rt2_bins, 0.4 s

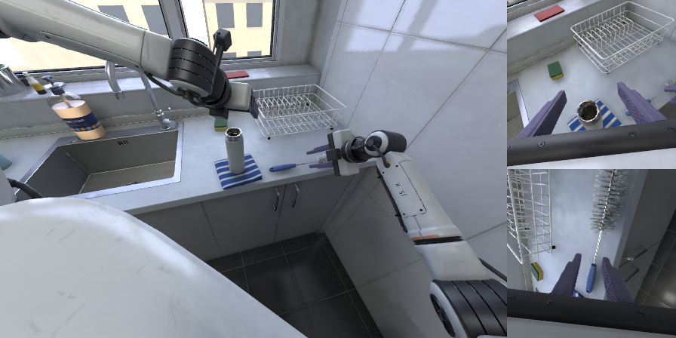R 652 90 72, 37 57 -73, -52 -52 -67, 40. L 521 323 258, 73 25 -64, 31 -95 -1, 100. Camera 139 41 500, 60 36 -72, 51 -86 0

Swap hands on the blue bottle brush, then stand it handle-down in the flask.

0 139 139 102 128 128 128 215 128 128 128 128 128 128 56
